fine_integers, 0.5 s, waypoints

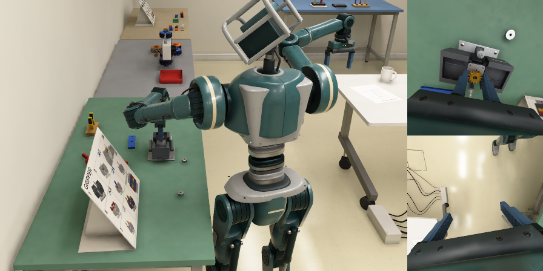R 390 -546 395, 0 0 -100, 0 100 0, 110. L 531 256 95, 0 0 -100, -96 27 0, 30. Base. Camera -1226 674 1046, 83 -30 -46, -33 -94 1
39000,-54599,39535,-4,-31415,-2,11000,53066,25634,9518,18923,-25051,-11,2993,0,0,0

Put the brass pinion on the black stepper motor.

39003,-54578,39550,-7,-31413,4,11000,52989,25694,8546,18928,-25065,-3,1484,-6,0,1
